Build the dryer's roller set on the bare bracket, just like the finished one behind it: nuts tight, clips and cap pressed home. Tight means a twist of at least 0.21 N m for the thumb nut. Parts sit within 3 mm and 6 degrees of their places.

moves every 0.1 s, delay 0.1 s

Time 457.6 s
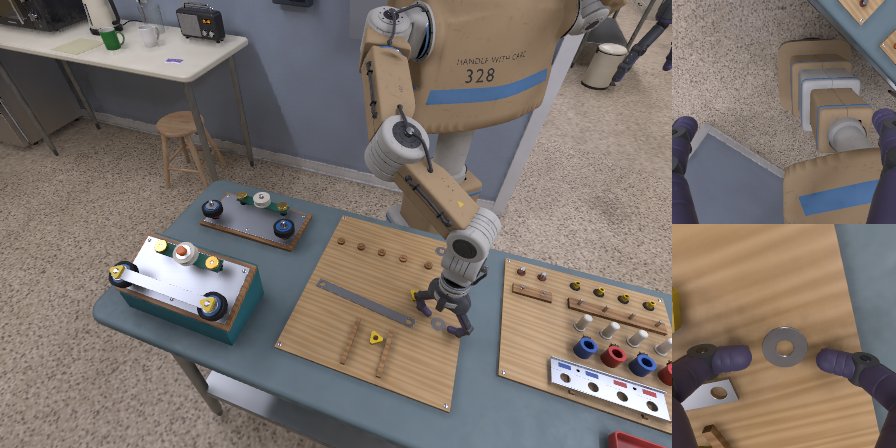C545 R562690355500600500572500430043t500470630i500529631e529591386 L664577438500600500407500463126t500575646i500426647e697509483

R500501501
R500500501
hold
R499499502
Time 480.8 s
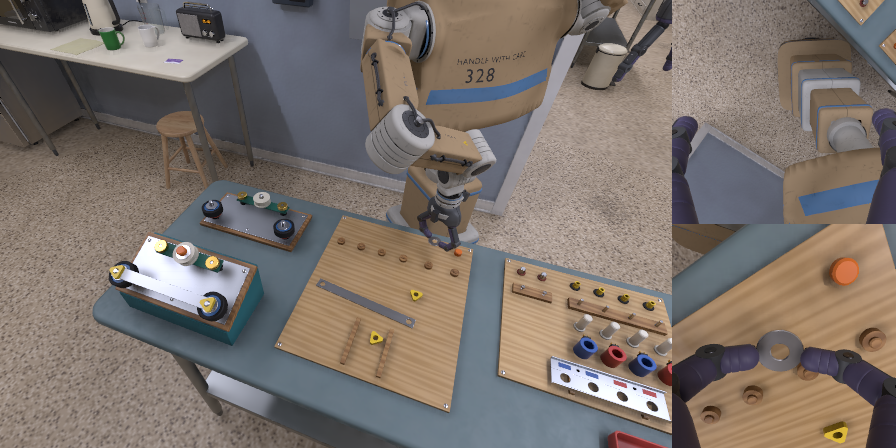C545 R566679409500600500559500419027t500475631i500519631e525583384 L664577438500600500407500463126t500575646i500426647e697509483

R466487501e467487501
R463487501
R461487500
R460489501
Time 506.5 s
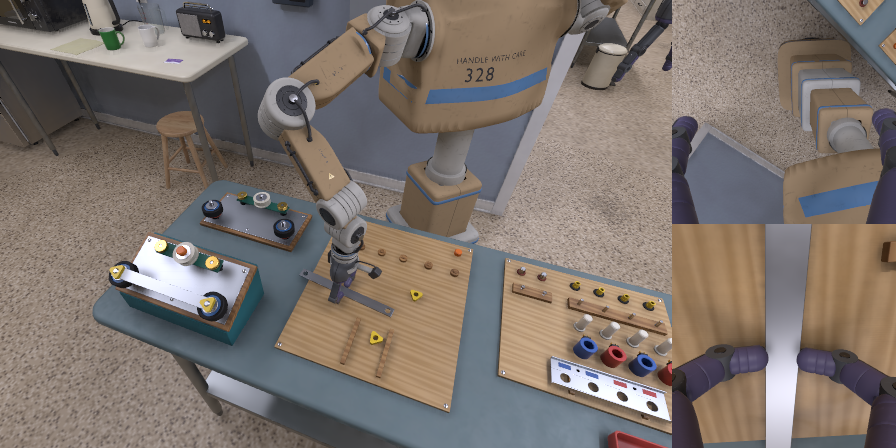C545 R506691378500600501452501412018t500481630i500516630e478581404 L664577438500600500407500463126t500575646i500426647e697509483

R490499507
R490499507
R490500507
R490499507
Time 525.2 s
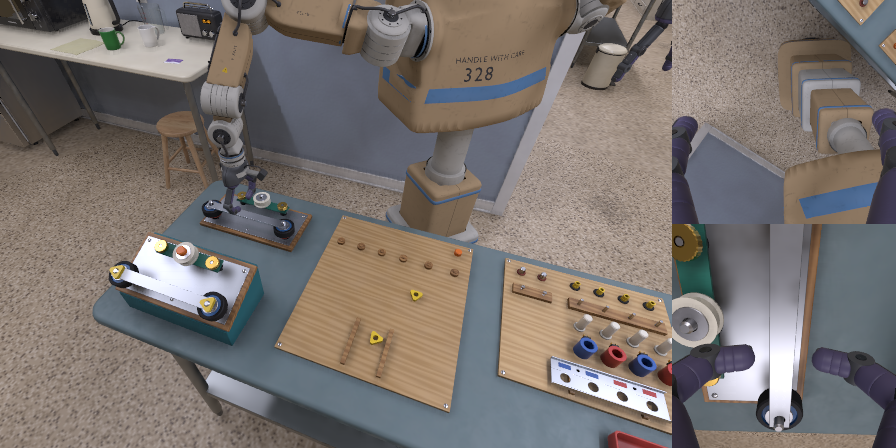C545 R440667432499600501464500407038t500472630i500527631e457553463 L664577438500600500407500463126t500575646i500426647e697509483

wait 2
Rt500497503i500503503
Rt500489511i500515512
Rt500474516i500532516
Rt500460513i500540512
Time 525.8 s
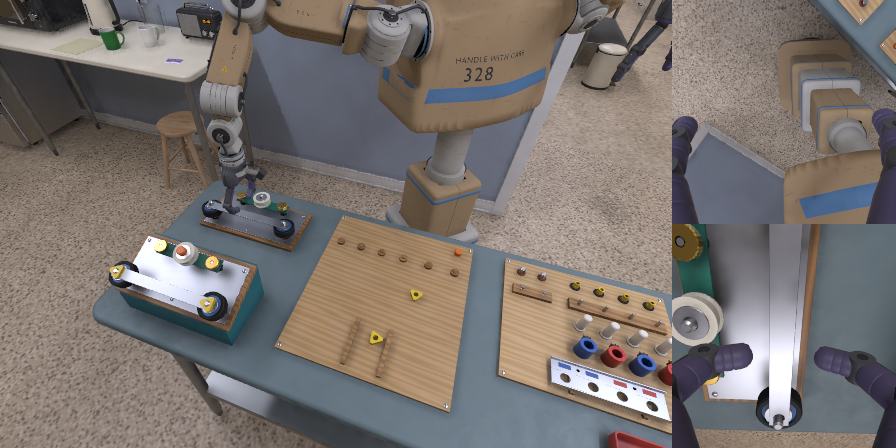C545 R440667432499600501464500407054t500465637i500536639e457553463 L664577438500600500407500463126t500575646i500426647e697509483

Rt500469506i500528505
Rt500481500i500517500
Rt500492498i500507499
hold
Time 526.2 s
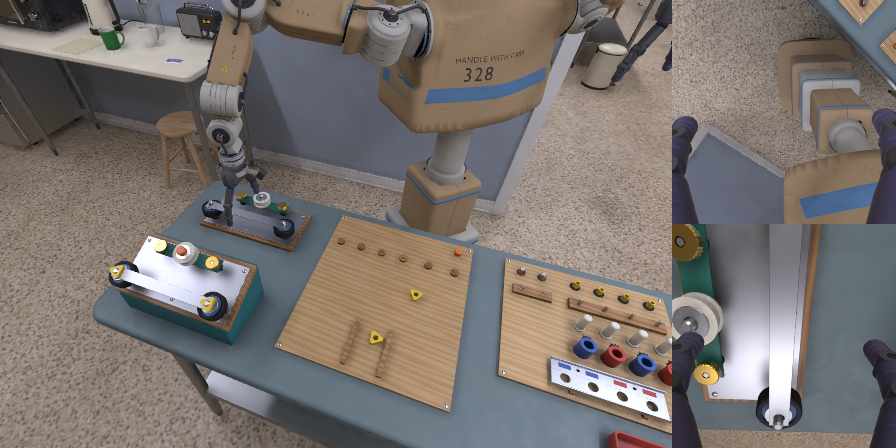C545 R440667432499600501464500407126t500428647i500572647e457553463 L664577438500600500407500463126t500575646i500426647e697509483

Rt500500499i500498500
R503497501t500514500i500488500
R506496499
R510494497t500511500i500490500
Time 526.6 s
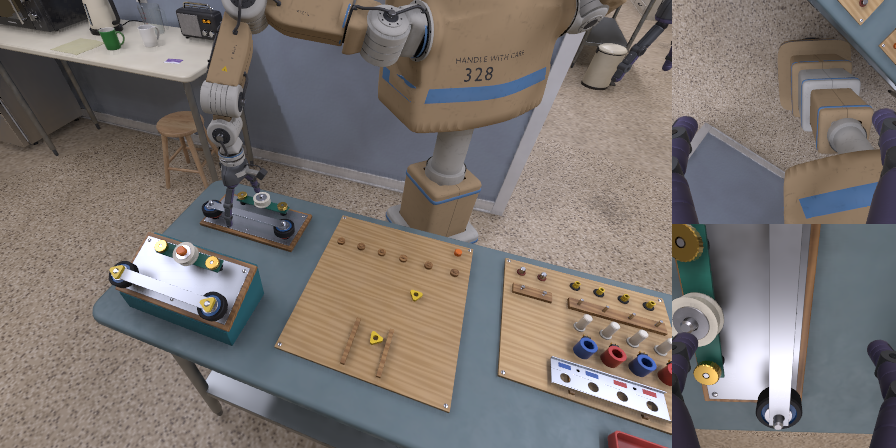C545 R441666432499600500464500407110t500437646i500564647e457553463 L664577438500600500407500463126t500575646i500426647e697509483

R514493496t500506499i500490499
R518493493500498500500t500504500i500489500
R522494490500495499500t500504500i500489500
R528495486500492499500t500506500i500488500
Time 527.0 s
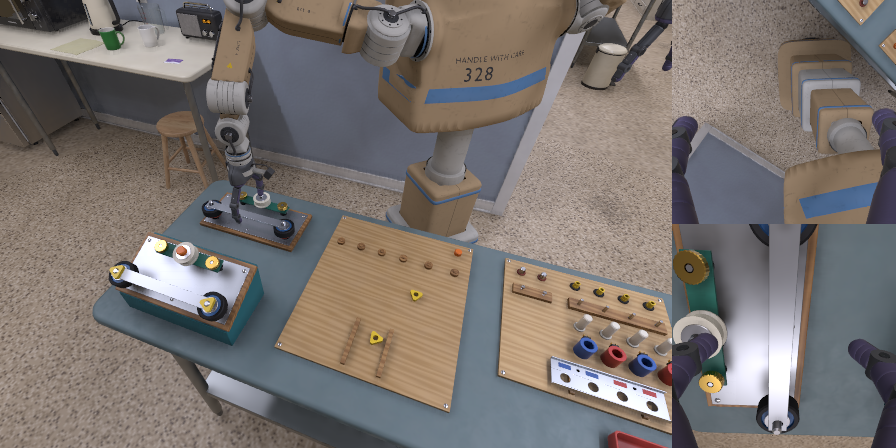C545 R447664429499600501466500406093t500443646i500553647e457551462 L664577438500600500407500463126t500575646i500426647e697509483

R533497484500491500500t500508500i500489500
R536498482500490500500t500508500i500489500
R539497481499490500500t500508500i500488500
R539497481499490500500t500507500i500488500
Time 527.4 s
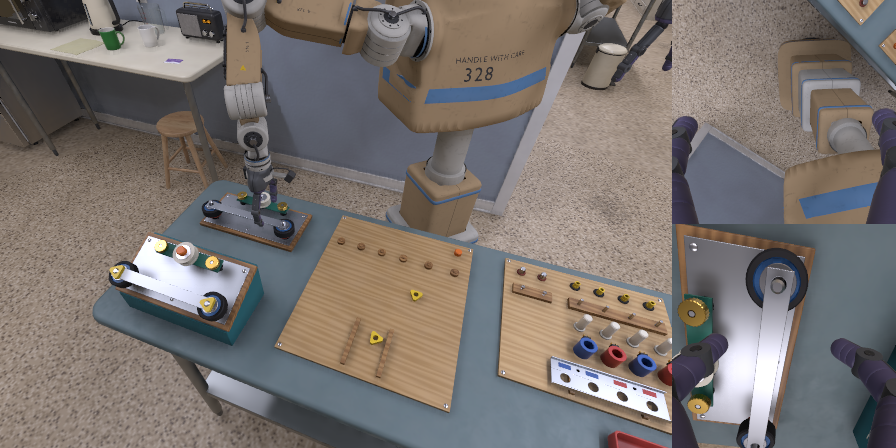C545 R461663421499600500479500402072t500452646i500540647e457553456 L664577438500600500407500463126t500575646i500426647e697509483

R539499482500489499500t500507500i500488500
R539500482500489499500t500507500i500495500
R538500483500490500500t500511500i500495500
R540499482500490500500t500512500
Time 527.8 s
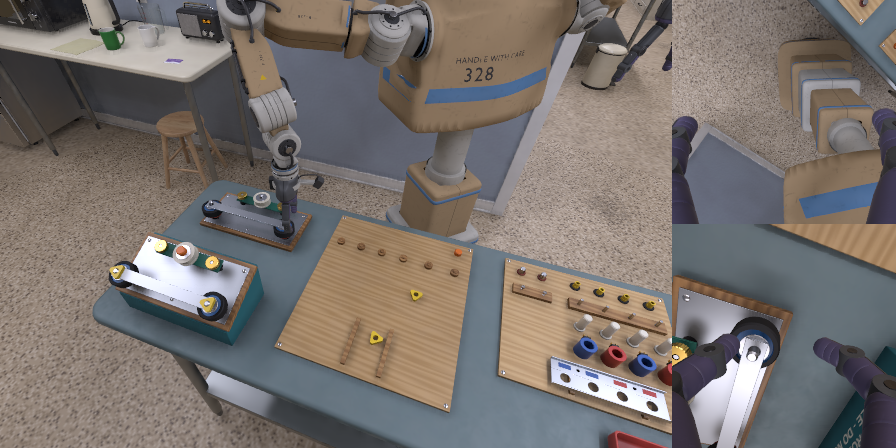C545 R478663412500600500495500400052t500461646i500529647e457558444 L664577438500600500407500463126t500575646i500426647e697509483

R540499482500489500500t500501500i500495499
R540500481500489500500t500501500i500499500
R538501481500490500500t500503499i500496499
R538503482500490500500t500510498i500490497
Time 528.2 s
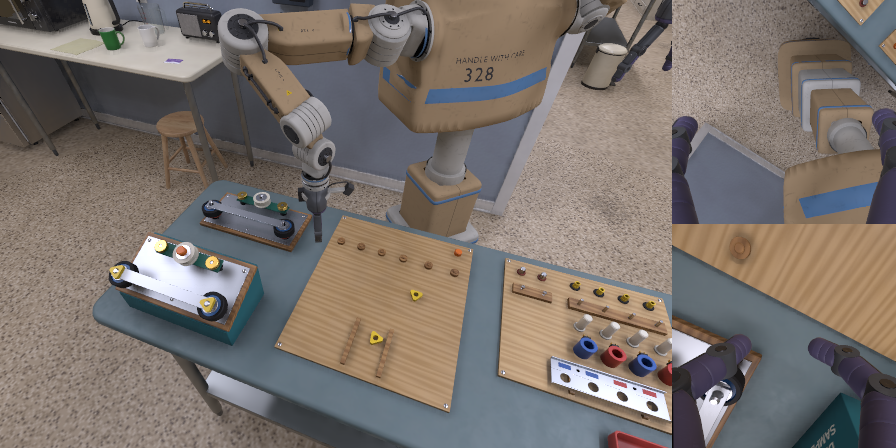C545 R497664402500600500513500401041t500468646i500526647e460566428 L664577438500600500407500463126t500575646i500426647e697509483

R540505483500489500500t500501500i500501500
R540506483500489500500t500501501
R539506483499490500500t500499501
R539506484499490500500e530515465
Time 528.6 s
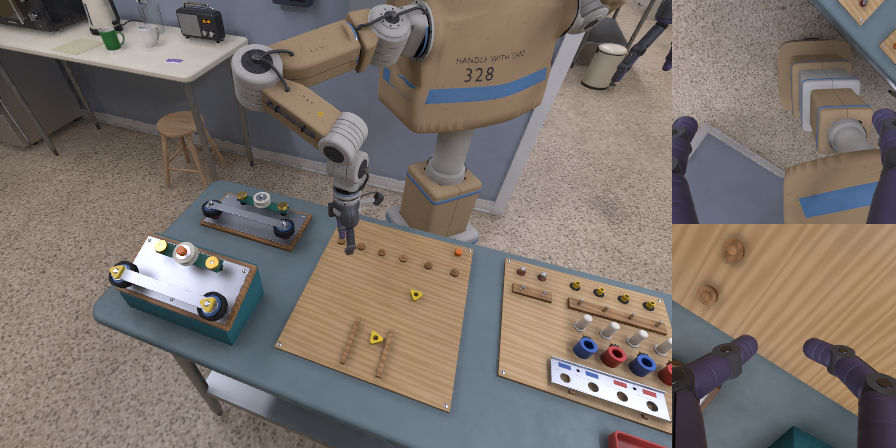C545 R513667395500600500528500404037t500472646i500525646e470576412 L664577438500600500407500463126t500575646i500426647e697509483

R539506484500489500500
R538507483500489500500
R538508484500490500500e535506472
R536509483499490500500e537501473
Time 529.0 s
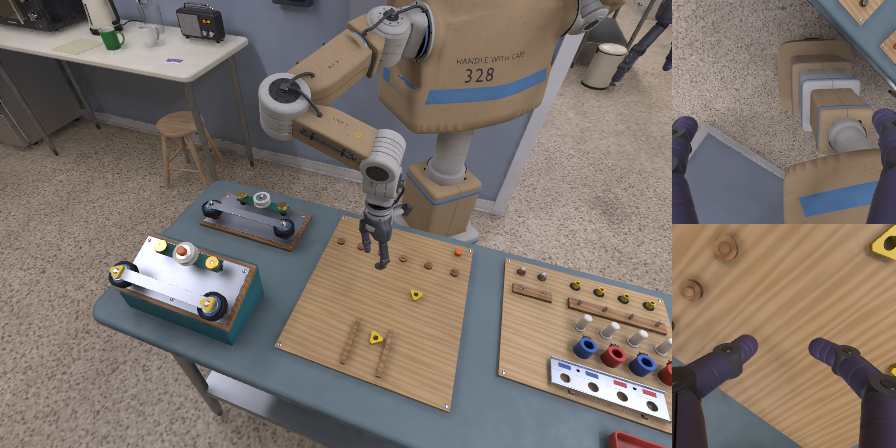C545 R529671387500600501543501410037t500472646i500526646e485580398 L664577438500600500407500463126t500575646i500426647e697509483

R533509483499490500500
R530508486499491500500
R526507488499493500500
R522507491499495499500
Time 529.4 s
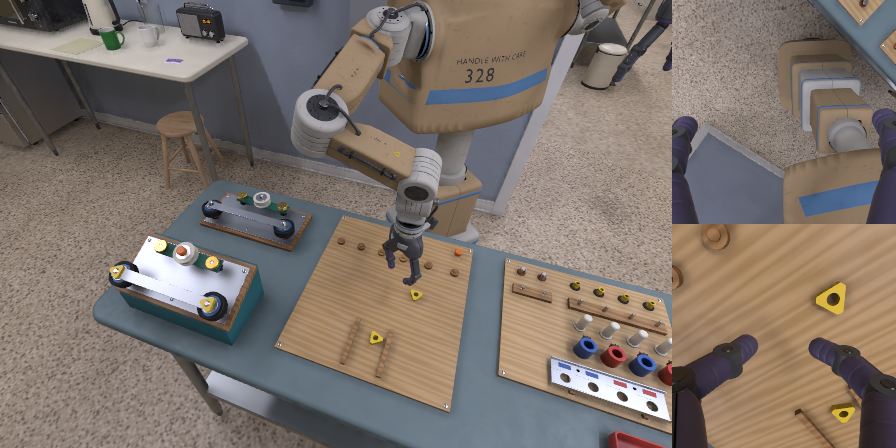C545 R543675379499600500555501417037t500472646i500526646e499583390 L664577438500600500407500463126t500575646i500426647e697509483

R519506493
R514505495500500500500
R510503497
R506501499
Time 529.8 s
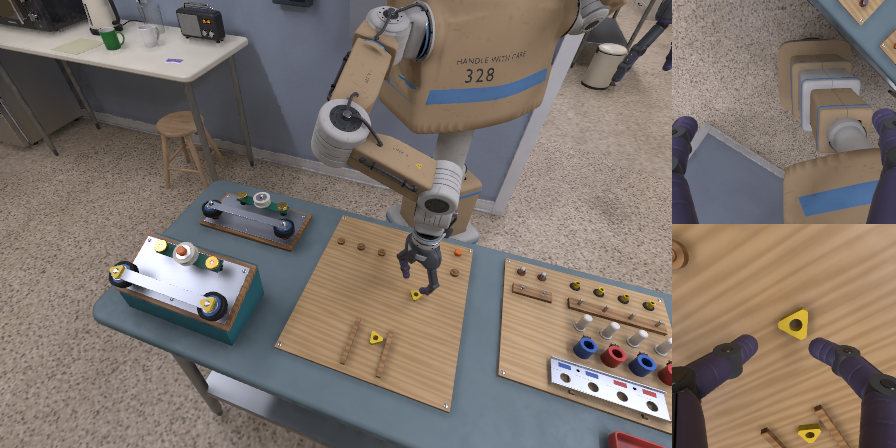C545 R551678375499600501558501418037t500472646i500526646e506585388 L664577438500600500407500463126t500575646i500426647e697509483

hold
hold
hold
hold
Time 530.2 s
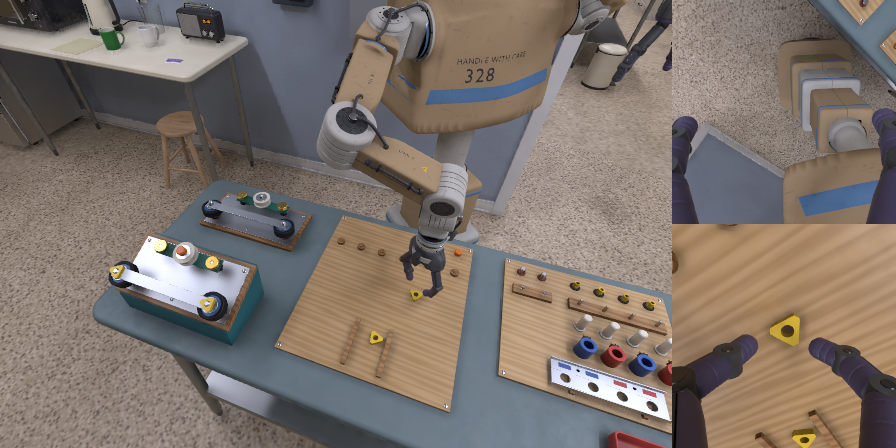C545 R552679375500600500558500418037t500472646i500526646e506585388 L664577438500600500407500463126t500575646i500426647e697509483

hold
R499498501
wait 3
Rt500496501i500504501
Rt500487503i500517504
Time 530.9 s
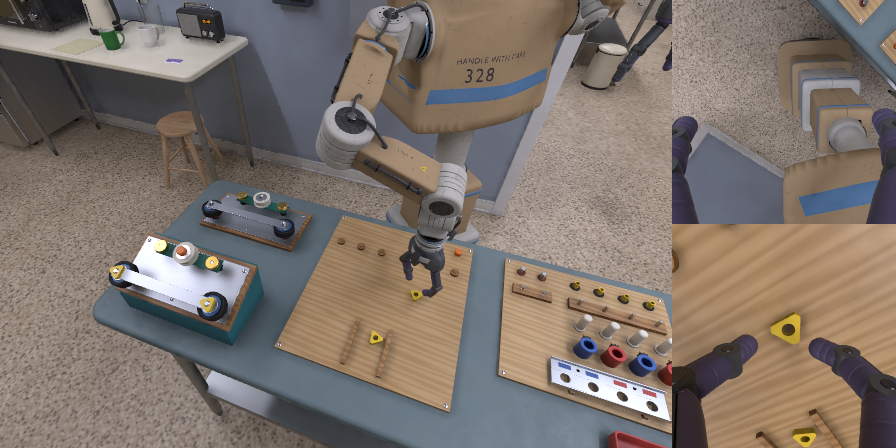C545 R551679375500600500558500418041t500470647i500528647e506585388 L664577438500600500407500463126t500575646i500426647e697509483

Rt500466503i500529503
Rt500461500i500540500
Rt500469497i500529497
Rt500486497i500520496
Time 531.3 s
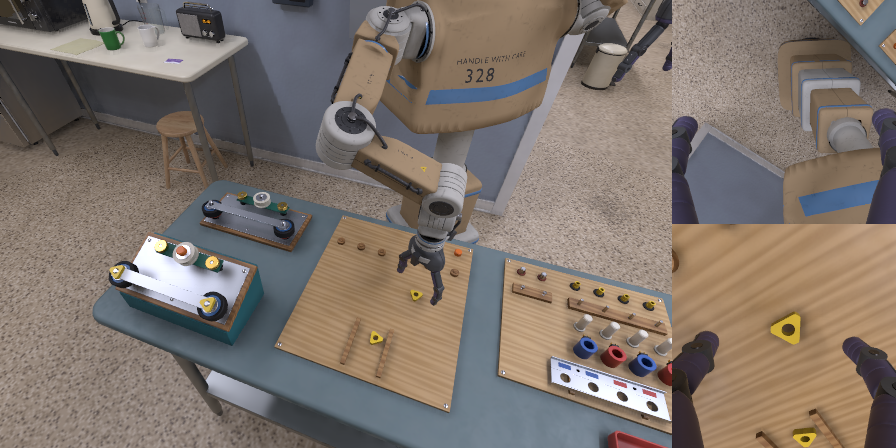C545 R551679375500600500557500418121t500429648i500567649e506585388 L664577438500600500407500463126t500575646i500426647e697509483

Rt500493498
Rt500496499
Rt500497499
R500499501t500507500i500493500
